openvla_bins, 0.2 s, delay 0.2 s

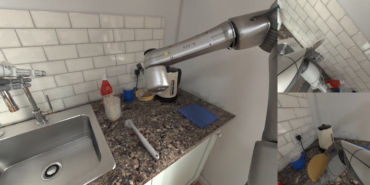R 40 -2 620, -46 42 78, 75 -30 60, 63, tips 10 -3 135, 17 104 136, 7 48 68, -11 46 60. L -345 -58 378, 49 -17 85, 85 -9 -51, 104, tips 9 10 133, 25 -112 135, 7 -113 135, -11 -113 131. Camera 466, 0 -88 -48

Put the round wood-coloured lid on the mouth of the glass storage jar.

105 117 122 129 118 121 118 128 128 128 128 128 128 128 128 128 128 128 128 128 128 128 128 128 128 255 128 128 128 128 128 128 128 128 128 128 128 128
